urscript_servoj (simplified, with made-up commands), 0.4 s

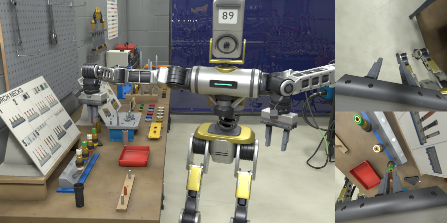R joints 122 95 -108 101 -90 105 9, 324 -509 182, 0 0 -100, -5 -100 0, 10. L joints 127 54 -121 119 -72 80 30, 375 223 183, 0 0 -100, -46 -89 0, 47. Torso joints 376. Base. Camera 1493 156 618, -92 -27 -29, -28 96 1
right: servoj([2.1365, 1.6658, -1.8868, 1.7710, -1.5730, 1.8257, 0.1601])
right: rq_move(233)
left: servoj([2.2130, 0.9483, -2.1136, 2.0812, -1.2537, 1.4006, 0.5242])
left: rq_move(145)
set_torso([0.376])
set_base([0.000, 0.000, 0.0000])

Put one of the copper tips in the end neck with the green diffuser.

right: servoj([2.1260, 1.6711, -1.8927, 1.7760, -1.5770, 1.8097, 0.1600])
right: rq_move(255)
set_base([0.000, 0.000, 0.0002])
